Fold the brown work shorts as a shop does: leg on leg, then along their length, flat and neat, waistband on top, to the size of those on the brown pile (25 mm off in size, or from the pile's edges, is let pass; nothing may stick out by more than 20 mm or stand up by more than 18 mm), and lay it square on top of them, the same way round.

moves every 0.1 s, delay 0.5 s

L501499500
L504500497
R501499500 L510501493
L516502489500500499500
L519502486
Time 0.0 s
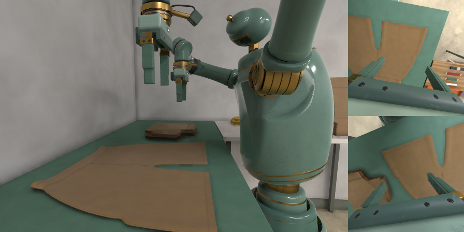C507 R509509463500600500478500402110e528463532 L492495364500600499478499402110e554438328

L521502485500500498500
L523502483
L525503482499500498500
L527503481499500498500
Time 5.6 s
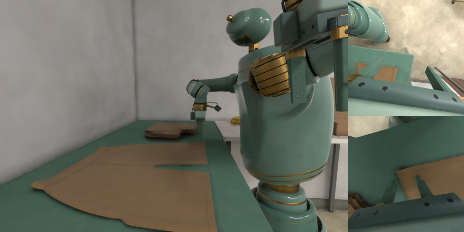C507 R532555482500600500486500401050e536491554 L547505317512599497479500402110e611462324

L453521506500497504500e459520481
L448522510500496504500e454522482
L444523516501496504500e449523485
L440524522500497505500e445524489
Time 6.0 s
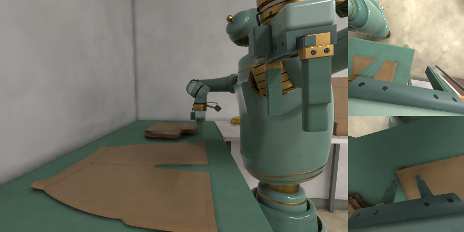C507 R532555482500600500486500401050e536491554 L535511317509600500482501402110e600467316

L437524529500497505500e440521495
L435523536499497506500e439520500
L436522543499498506500e437520507
L437518550499498507500e436518514
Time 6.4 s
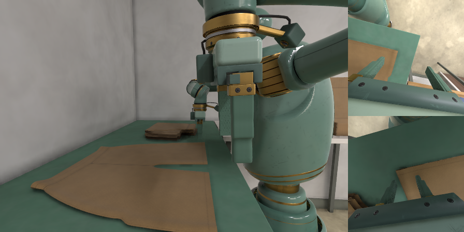C507 R532555482500600500486500401050e536491554 L514520320505600501488502401110e580476309

L440517557499498508500e437516520
L444514563499499509500e440512526
L447510567499499509500e442509532
L453508571499500510500e446507537
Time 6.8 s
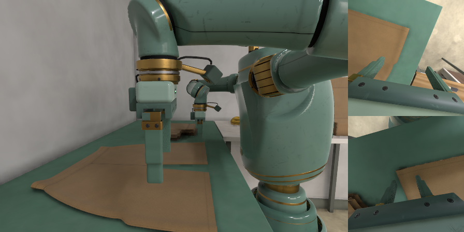C507 R532555482500600500486500401050e536491554 L487531334498600501492501400110e553485309

L457505576499501511500e449505542
L464502577499501511500e454502545
L470500576500501511500e461501546
L476498575501502512500e467500546
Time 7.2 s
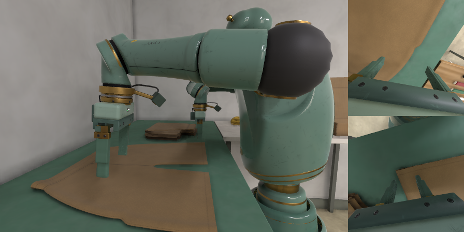C507 R532555482500600500486500401050e536491554 L463538359488599500494500400110e526491321

L482496572501502512500e472498546
L487495567501502511500e477497544
L491494563502503510500e482497541
L495493558502503509500e486497538
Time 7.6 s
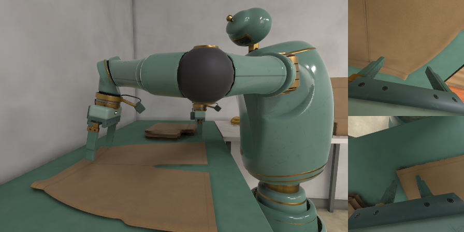C507 R532555482500600500486500401050e536491554 L446541391475597499494497400110e507492341

L498493549502503508500e490497532
L500494542502503508500e493497528
L501494535502502506500e495497523
L502495526502501505500e497498517
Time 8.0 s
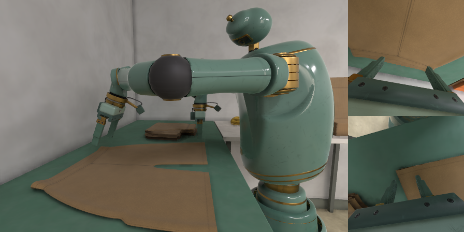C507 R532555482500600500486500401050e536491554 L439539422460592501491497400110e496491360

L502497517501501503500e498499511
L501498508
L501499503
hold
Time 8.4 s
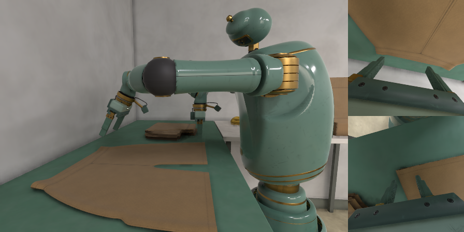C507 R532555482500600500486500401050e536491554 L439537442451587505488499401110e493489373

hold
hold
hold
hold
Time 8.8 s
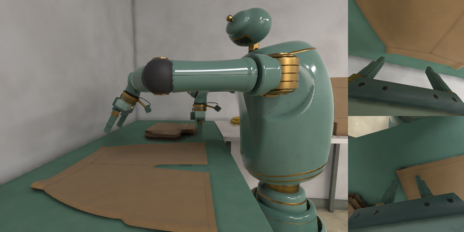C507 R532555482500600500486500401050e536491554 L439536448448585507487500401110e493489377

L501499499
hold
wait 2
L493501508500500501491
L484503517500500501476
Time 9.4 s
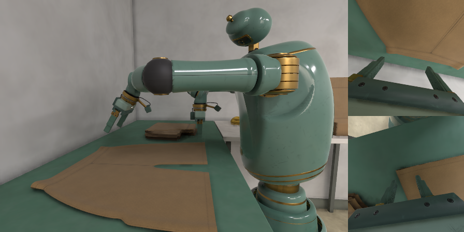C507 R532555482500600500486500401050e536491554 L439536449448585507487500401110e493489376

L478507523
L477511525500501500484
L477516524
L478519522501500501487
L480522520
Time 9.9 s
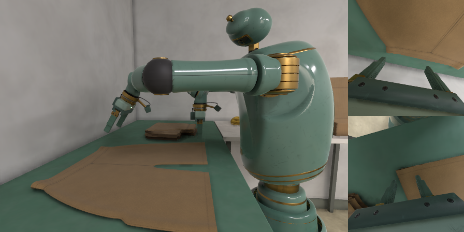C507 R532555482500600500486500401050e536491554 L437536451447585507487500401087e492490381

L484524516501500502493
L489524511
L492522507
L496513504
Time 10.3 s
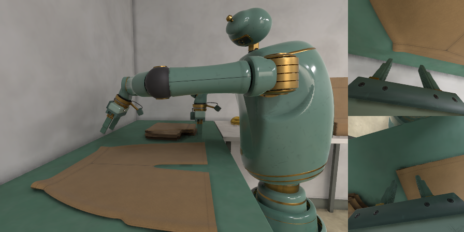C507 R532555482500600500486500401050e536491554 L427542461448585507486500401058e493494397

hold
hold
hold
R501504500 L500503500
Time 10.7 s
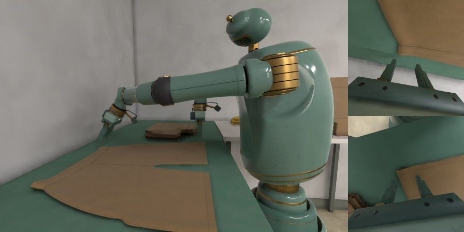C507 R532555482500600500486500401050e536491554 L421553467447585507486500401050e496500408

R501508501 L500507501
R501511501 L500509502499500499500
R501512501 L500509503
R501512501 L501509502
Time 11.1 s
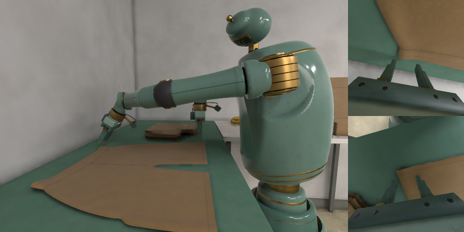C507 R532555482500600500486500401050e536491554 L421555468447584508486500401050e497500409

R501510500 L501508501
R500505500 L500504500
R500501500
hold
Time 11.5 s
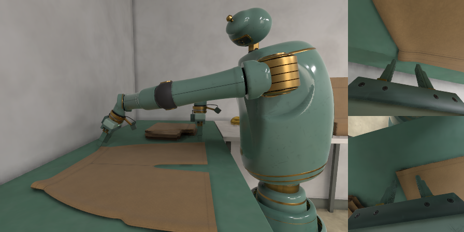C507 R532559482500600500486500401050e537494554 L420558468448585507486500401050e498502412

hold
R501500500501500500500
hold
L501501500
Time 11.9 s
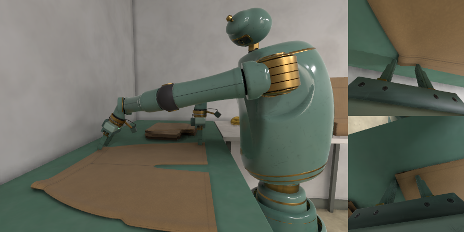C507 R532562483500600500486500401050e537495554 L420561469448585507486500401050e499503413

R500501500 L501502500
L501503500
R501502500 L500502500
R501502499 L500502500
R500502500 L501503500
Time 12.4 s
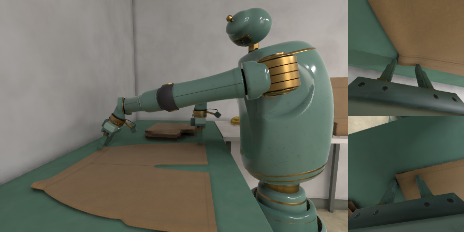C507 R533562483500600501486501401050e536495554 L420561469448585507486500401050e499503413

R500502500 L501503500
hold
R500502500
hold
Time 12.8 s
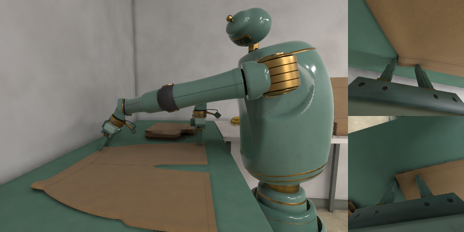C507 R533563483500600501486501401050e536496553 L420562469448585507486500401050e499504414

hold
hold
hold
R500501500
hold
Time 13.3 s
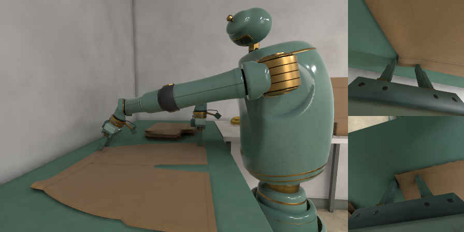C507 R533563483500600500487500401050e537496554 L420562469447585506486499401050e499504414

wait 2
R500502499500500500496 L500503499501500499496
L500503498
R500501498500500500494 L500503498501500500495
R500502498 L500503497
R500502498501500500495 L500503497500500499495
R500502497 L500503497
R500502498501500500496 L500503497500500500497
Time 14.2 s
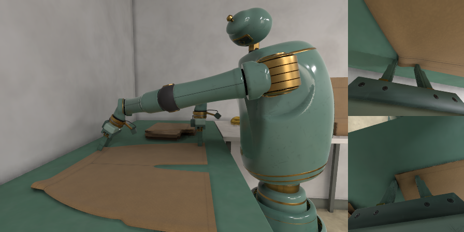C507 R533564482500600500487500401046e537496554 L420562468447585507486499401046e499504413

R500502498 L500503496
R500502498500500500496 L500503497501500499495
R500502497 L500503497
R500501497501500499496 L500503497500500499496
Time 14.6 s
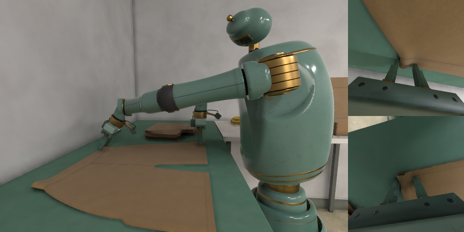C507 R532564481499600500487500401036e536496552 L420562468448585507486499401036e499504412

R500502497 L500504496
R500502498500500500496 L499503496500500500496
R501502498 L499503496
R501502498500500500496 L499504496500500500496
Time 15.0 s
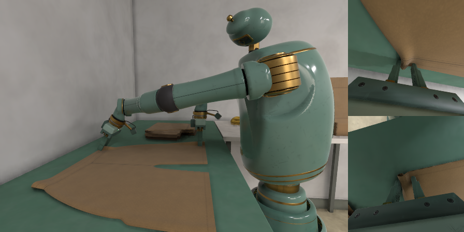C507 R532564481499600500487500401028e535496552 L420562467447585507486500401028e498504410

R500502497 L500503496
R500502497501500499495 L500503496500500499495
R500502497 L499504496
R500502497500500500495 L499504496500500500497
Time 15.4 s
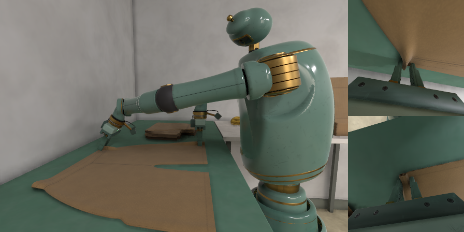C507 R532563480499600500487500401020e534496551 L420562466447585507486500401020e498504409

R500502497 L499503496
L499503496500499500497
R500502498
R501502498500500500494 L500504497500500499500
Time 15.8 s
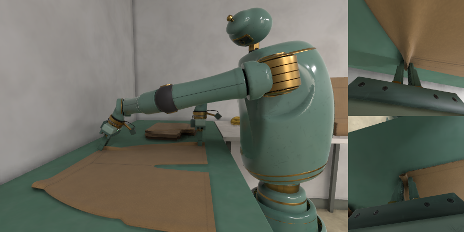C507 R532563478500600501487501401013e534497550 L420562465448585507486500401011e497504408

hold
R500502499500500499495 L500503498
R500502500500500499495 L500503498500500500490
R500502500500500500495
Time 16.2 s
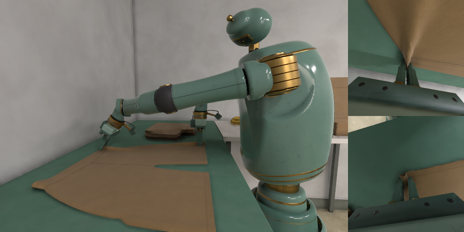C507 R532563478499600500486500401012e533497549 L420562464447585507486500401005e497504407

R500502500500500500495
L499504499
hold
hold
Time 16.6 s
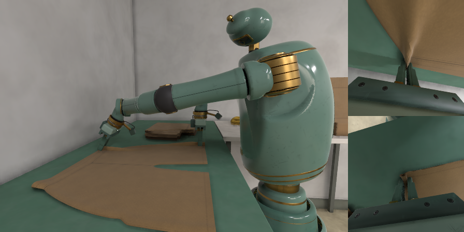C507 R532563477500600500486500401009e533497548 L420562464447585508486500401005e497504406

R500502500500500500490
hold
L500503499
hold
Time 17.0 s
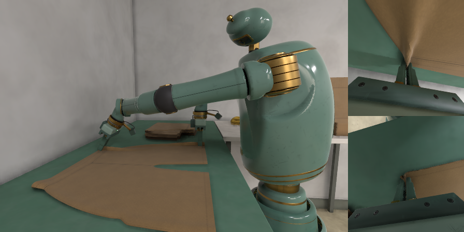C507 R532563477500600500486500401004e533497548 L420562464447585507486500401005e497504406

hold
R500498500 L500501498
R500493499 L500498497501499500500
R501489497 L499495497502499500500
R501487496 L500493497502500501500
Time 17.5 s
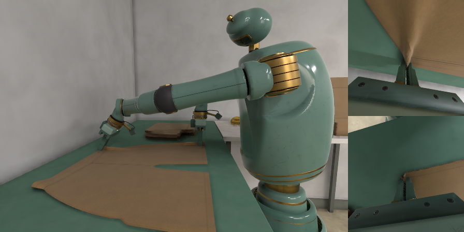C507 R532563477499600500486500401003e533497548 L420562464447585507486500401005e497504406

R500486497 L500492497502500501500
R500486496500500499500 L500491497503500501500
R500484495 L500490497503500501500
R500483495 L500490497503500501500
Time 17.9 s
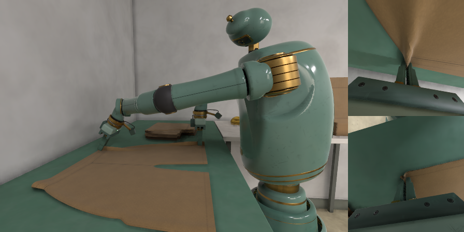C507 R532561477500600500486500401003e532495548 L420562463447585508486501401005e496504404

R500483495 L500490497503499501500
R500483494 L500490496503499501500
R500481493 L500489495504500502500
R500481492501500499500 L500489495505500502500
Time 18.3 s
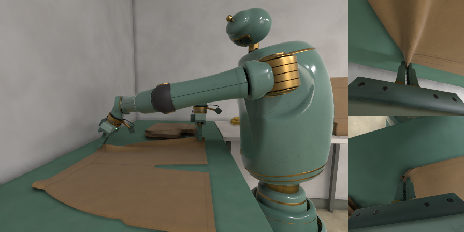C507 R531556475500600500486500401003e531492547 L420559462446584510486503401004e495503401

R500481491502500499500 L500489495506500502500
R500480490502500500500 L499489495507499502500
R499480490502500500500 L499489494507499502500
R499480490 L500489494507500501500
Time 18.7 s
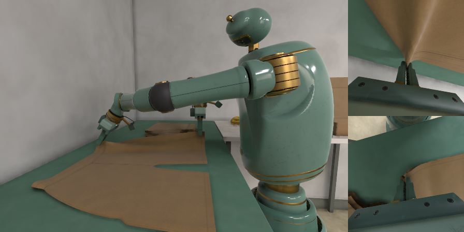C507 R531548473500600500486500401003e529487544 L419554460445582514487508401004e494502394

R500481489502500500500 L500490494507500502500
R500481488502500500500 L499490494506500502500
R500481488e496490484 L499489493506499502500
R499482488502500500500e496490485 L500490493507499502500
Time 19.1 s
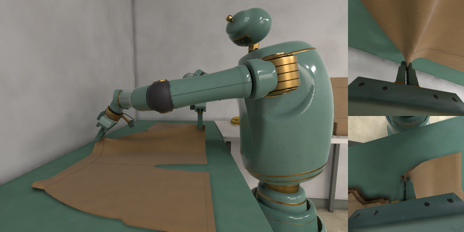C507 R531539469501600502486502401003e527480539 L419549458442579521487517402004e493502387

R499483488502500500500 L500491492507499502500
R499483487502500500500 L500491492507500502500
R500484488503500499500 L500491493507500501500
R500485488 L500492494506499501500
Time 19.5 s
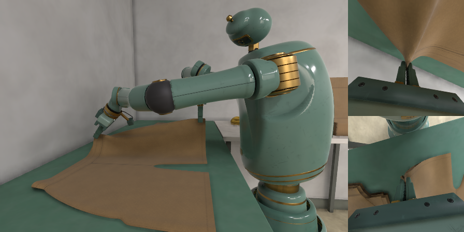C507 R530532464501600504486504401003e525476534 L419545456441576527487524404004e493502382

R499486488502500500500 L499493493506499502500
R499486489502500500500 L500493493506499502500e502499487
R500488489502500500500 L500493493506499501500
R500489489502500500500 L500493494505499501500
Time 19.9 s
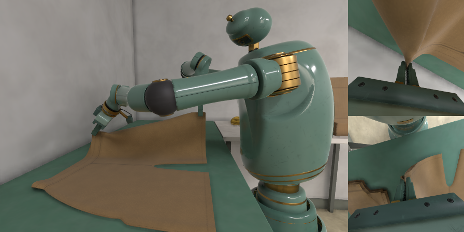C507 R529523459501600507486507401003e524469525 L418541452439571535487535407004e495502373

R500489490502500500500 L500495494504499501500
R500490491502500500500 L500495495504500501500
R500492492 L500495496504500501500
R500493493501500500500 L500496496504499501500
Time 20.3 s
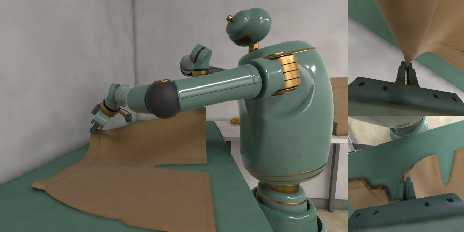C507 R528517453502599510486510401003e523464519 L418538449437566540488542410004e496502368

R500495496
L500499499
hold
hold
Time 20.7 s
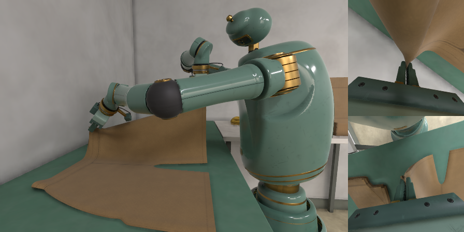C507 R528513449502599513486513402003e524461514 L418536447436563543488548413004e497503364

hold
hold
hold
B499506500
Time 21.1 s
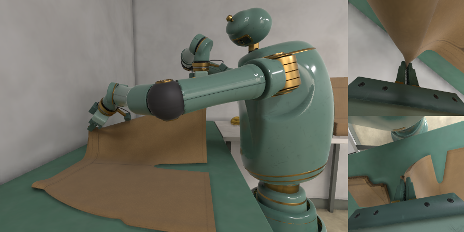C507 R528512448502599513486514402003e524460512 L418535446435562544489550414004e497503363

B498517500
B497528500
B497537500
B496544500
B495549500
B495551500
B495550500
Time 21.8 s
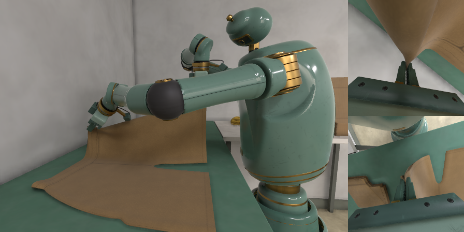C507 R527512444502599513486513402003e523460506 L417535442435562544489550414004e496503357

B495545500
B496538500
B497528500
B499517500
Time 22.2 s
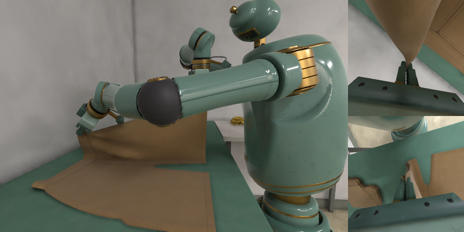C507 R525512424502599513486514402003e521460485 L415535422435562544489550414004e494503337

hold
hold
hold
hold
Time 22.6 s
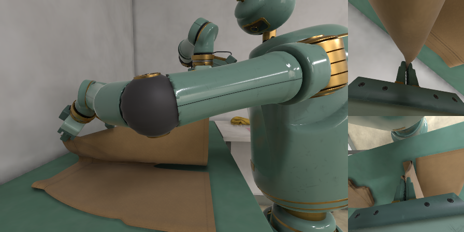C507 R523512405502599514486514402003e519460469 L413535404435562545489550414004e492503320

hold
hold
hold
hold
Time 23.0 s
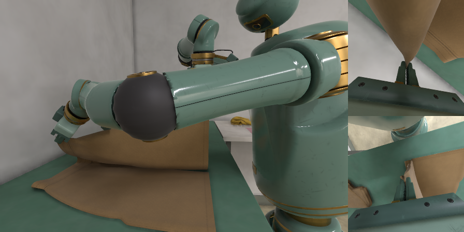C507 R522512403502599513486514402003e519460468 L412535401435562544489550414004e492503319

hold
hold
hold
hold
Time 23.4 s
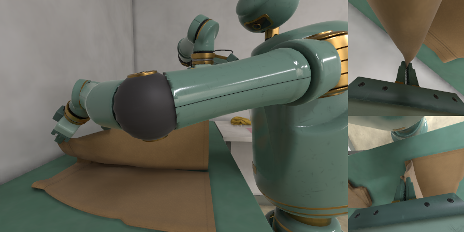C507 R522512403502599513486514402003e519460468 L412535401435562544489550414004e492503319

hold
hold
hold
hold
